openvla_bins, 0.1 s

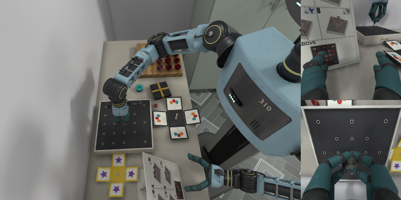R -124 77 854, 1 53 85, 5 85 -53, 2, tips 19 -7 128, 19 11 130, -19 4 127, -19 -11 130. L 166 306 782, -94 -2 33, 20 -83 52, 112, tips 19 66 131, 19 -66 131, -19 -66 131, -19 66 131. Base. Camera 1642, -1 -53 -85

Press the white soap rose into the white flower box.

128 129 129 128 128 128 0 128 128 128 128 128 128 128 128 128 128 128 128 128 128 128 128 128 128 255 128 128 128 128 128 128 128 128 128 128 128 128 128 128 128
